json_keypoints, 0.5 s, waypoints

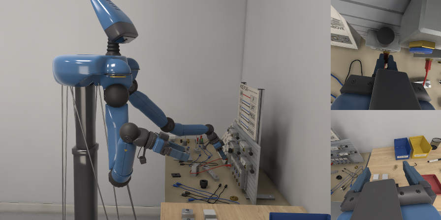R 375 -468 403, 92 13 -37, 14 -99 0, 94. L 709 479 93, 52 0 -85, 0 -100 0, 14. Base. Camera 308 -1707 785, 0 99 -17, 100 1 3
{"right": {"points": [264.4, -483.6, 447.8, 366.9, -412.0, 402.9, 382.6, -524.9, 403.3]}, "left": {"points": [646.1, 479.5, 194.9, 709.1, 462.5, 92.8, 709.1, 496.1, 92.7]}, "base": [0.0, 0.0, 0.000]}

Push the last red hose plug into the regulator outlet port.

{"right": {"points": [267.2, -483.4, 447.2, 369.6, -411.8, 402.0, 385.3, -524.7, 402.5]}, "left": {"points": [648.6, 479.7, 194.9, 714.1, 470.3, 94.3, 714.0, 490.3, 94.3]}, "base": [0.3, 0.0, -0.001]}
